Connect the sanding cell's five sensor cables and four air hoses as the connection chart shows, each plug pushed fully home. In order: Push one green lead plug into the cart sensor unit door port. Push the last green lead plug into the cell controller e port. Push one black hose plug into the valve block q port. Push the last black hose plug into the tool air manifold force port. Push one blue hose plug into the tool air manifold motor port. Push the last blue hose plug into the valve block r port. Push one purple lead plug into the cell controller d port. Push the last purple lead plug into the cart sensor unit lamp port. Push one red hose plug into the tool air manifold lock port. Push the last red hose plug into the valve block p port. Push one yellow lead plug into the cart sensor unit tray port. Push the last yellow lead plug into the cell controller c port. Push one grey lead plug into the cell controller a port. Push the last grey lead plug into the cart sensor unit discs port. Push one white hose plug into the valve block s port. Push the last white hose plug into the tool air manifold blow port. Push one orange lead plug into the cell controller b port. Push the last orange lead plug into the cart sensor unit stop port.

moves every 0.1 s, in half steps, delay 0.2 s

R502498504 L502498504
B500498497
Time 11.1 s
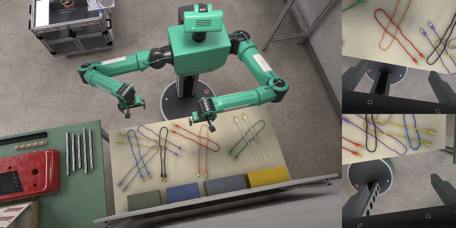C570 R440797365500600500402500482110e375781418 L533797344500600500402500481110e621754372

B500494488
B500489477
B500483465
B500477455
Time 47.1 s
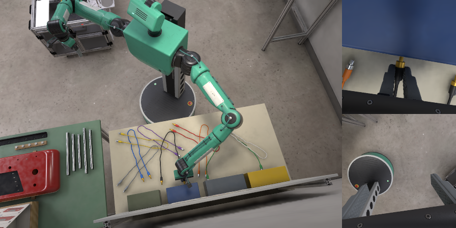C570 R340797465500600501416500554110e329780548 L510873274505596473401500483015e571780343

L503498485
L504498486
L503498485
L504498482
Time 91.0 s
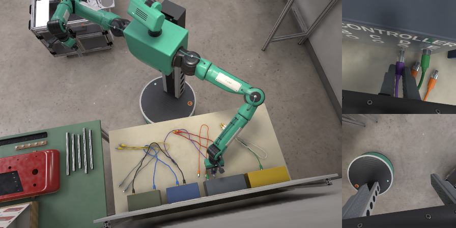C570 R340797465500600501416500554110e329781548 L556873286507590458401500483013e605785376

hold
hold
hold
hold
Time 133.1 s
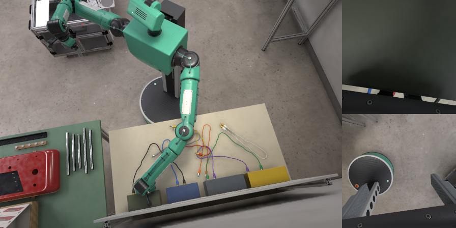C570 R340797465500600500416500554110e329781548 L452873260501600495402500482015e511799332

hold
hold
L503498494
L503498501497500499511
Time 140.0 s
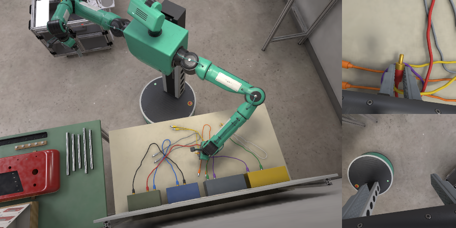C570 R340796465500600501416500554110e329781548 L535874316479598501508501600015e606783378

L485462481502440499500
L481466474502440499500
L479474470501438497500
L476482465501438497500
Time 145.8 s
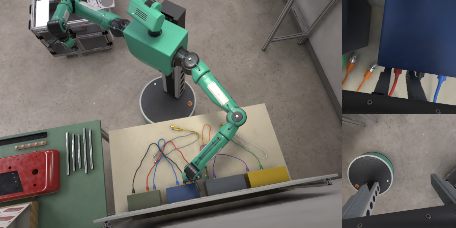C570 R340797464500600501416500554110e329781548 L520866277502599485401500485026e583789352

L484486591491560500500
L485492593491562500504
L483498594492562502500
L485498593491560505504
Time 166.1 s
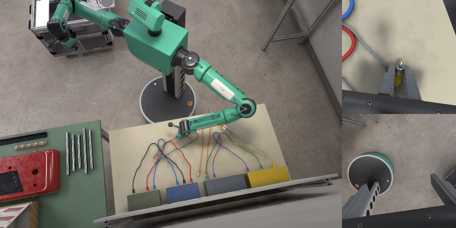C570 R340797465500600501416500554110e329781548 L505884354486599508546500589014e595787363

L525420479500464500500
L535424472502448499500
L541432463502442499500
L546438459500440500500e531502556
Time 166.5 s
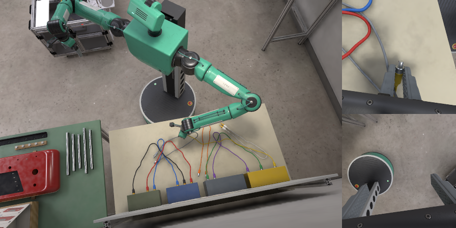C570 R340796465500600501416500554110e329780548 L509869350484599505527500596014e603784374

L552450453500440500500e527508554
L559464449500440500500
L563478445500440500500
L567490443500440500500
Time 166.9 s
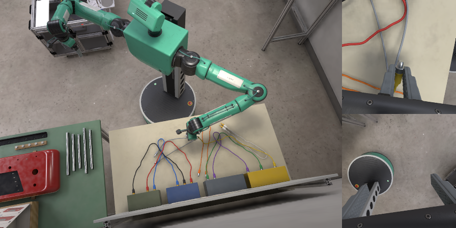C570 R340796465500600501416500554110e329781548 L520857340483599498481499598014e610785385

L566498441499440498500
L566504441499440498500
L567506443500440500500e502504508
L565506444500440500500e501508502
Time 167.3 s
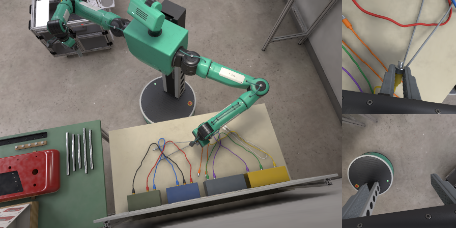C570 R340797465500600501416500554110e329781548 L534855327486599491439499579014e612785390

L564508442499440498500
L564508442499442498500
L563510440500442500500
L559514442500442500500
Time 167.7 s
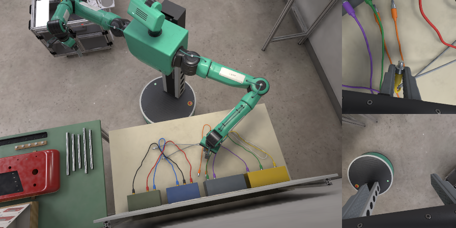C570 R340796465500600501416500554110e329781548 L548858314492599486410499543014e612786390

L556522440500442500500
L550528441500446500500
L541532441499460498500
L534534445499474498500
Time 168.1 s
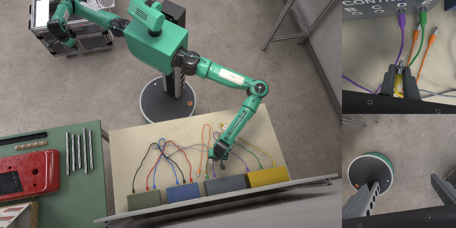C570 R340796465500600501416500554110e329781548 L561862300499599485400499500014e609785383

L526536456
L517532468
L509524479
L503514489
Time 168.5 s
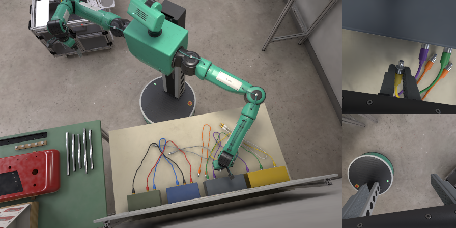C570 R340797464500600501416500554110e329781548 L567870288502599485401499483014e604784375

hold
L500500500
hold
hold
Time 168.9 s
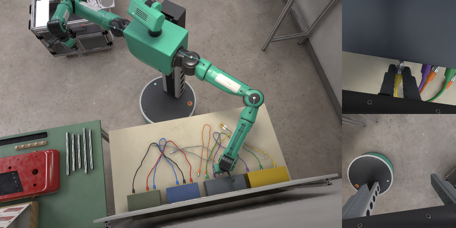C570 R340796465500600501416500554110e329781548 L568873286502599484401499483014e603785373

hold
L501498502507500501509
L501498502514498501504
L498500501522498502500
L498500501527498503490
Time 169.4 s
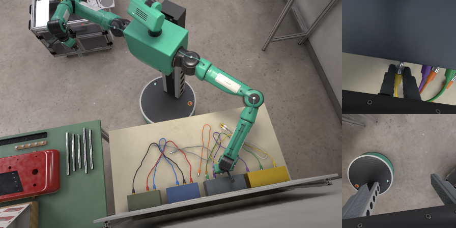C570 R340796465500600501416500554110e329781548 L568873286501599488401499483014e601785371

L499498498520500503500
L502498495
hold
hold
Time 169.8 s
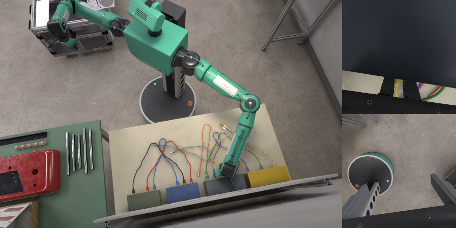C570 R340797464500600501416500554110e329781548 L568874285500600504402500482014e597785365

hold
hold
hold
hold
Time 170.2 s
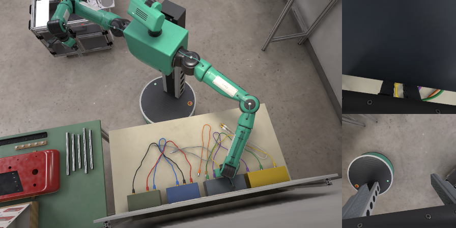C570 R340796465500600501416500554110e329781548 L568874285500600503402500482014e597785365

L500498500
L502498495
L501496493501500502500
L502496495
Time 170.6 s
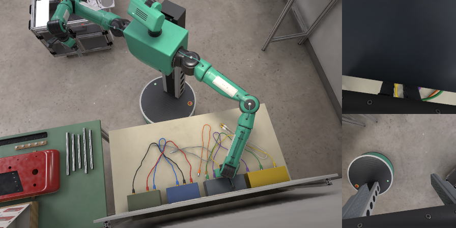C570 R340796465500600501416500554110e329781548 L568874284500600503402500482014e596785364

L501498497e496496493
L502498495e493492492
L502496492
L504498491
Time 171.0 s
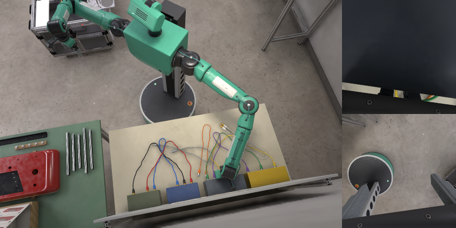C570 R340796465500600501416500554110e329780548 L568874283499600504402500482014e595784363

L503498489
L502498487
L504498486
L505498484
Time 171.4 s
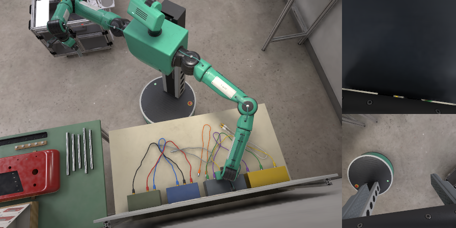C570 R340797465500600501416500554110e329780548 L569874281499600505402500482014e593784361

L506500481496500500500
L505498479
hold
L503504496500500500500
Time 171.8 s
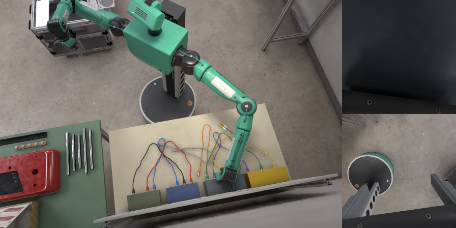C570 R340797466500600500416500554110e329781548 L569874280499600503402500483014e593784361

L501500497
hold
L501500497
hold
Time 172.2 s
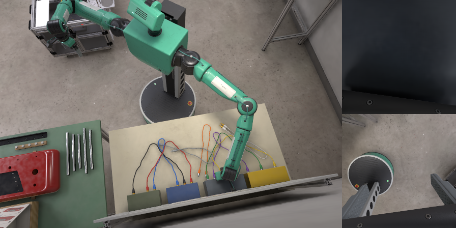C570 R340797465500600501416500554110e329781548 L569874280500600502402500483014e594784361

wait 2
L499498494
L500498491
L501498490
L501498490
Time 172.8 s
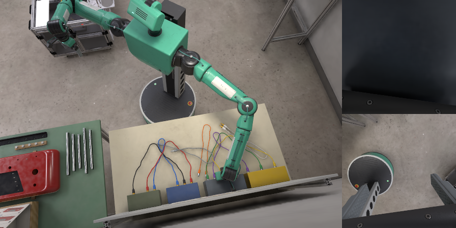C570 R340797465500600501416500554110e329781548 L569874280500600502402500483014e593784361

hold
hold
L501498497
L501498502503500501510
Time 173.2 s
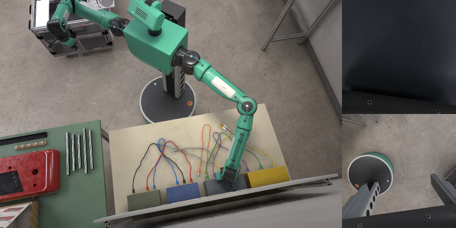C570 R340797465500600500416500554110e329781548 L569874280500600502402500483014e593784361

L499498503503500501507
hold
hold
L501498502500500500500
